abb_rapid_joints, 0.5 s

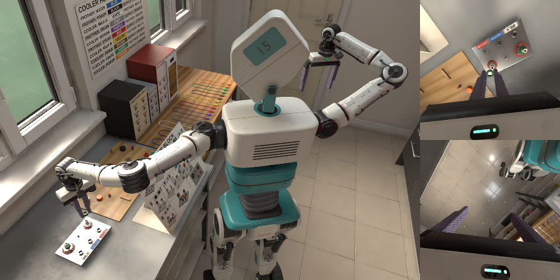R joints -4 123 34 108 -49 102 -146, 329 -345 417, 0 0 -100, 0 100 0, 128. L joints 83 129 -102 78 99 -74 -17, 31 733 98, 0 0 -100, -59 81 -1, 21. Torso joints 396. Base. Camera -815 407 1156, 74 -16 -65, -19 -98 3
T_ROB_R: MoveAbsJ [-4.3,123.5,33.7,107.6,-48.7,102.3,-146.2], vmax, fine, tool0;
T_ROB_R: g_MoveTo 128.0;
T_ROB_L: MoveAbsJ [82.8,129.2,-102.2,78.5,98.6,-73.7,-16.6], vmax, fine, tool0;
T_ROB_L: g_MoveTo 21.2;
Set_torso [396.0];
Set_base [0.0,0.0,0.0];

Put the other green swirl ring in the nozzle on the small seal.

T_ROB_L: MoveAbsJ [84.7,128.7,-106.5,76.4,98.4,-70.9,-19.4], vmax, fine, tool0;
T_ROB_L: g_MoveTo 11.7;
